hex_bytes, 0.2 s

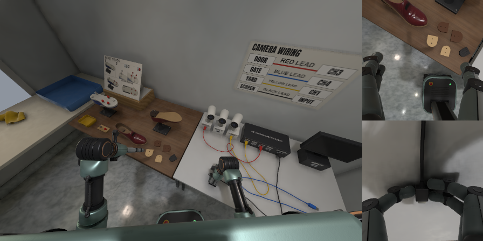R 194 786 225, -10 99 5, -43 0 -90, 18, tips 0 -20 130, 12 15 130, -12 16 131. L -270 551 277, -2 91 42, 100 0 6, 126, tips 0 75 145, 12 -74 147, -12 -74 147. Base. Camera 786, 0 76 66, 100 0 0

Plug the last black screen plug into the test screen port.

800800800800800800DA38008008008007E4802800800800800800800800800800000800800800800800800800800800800800800
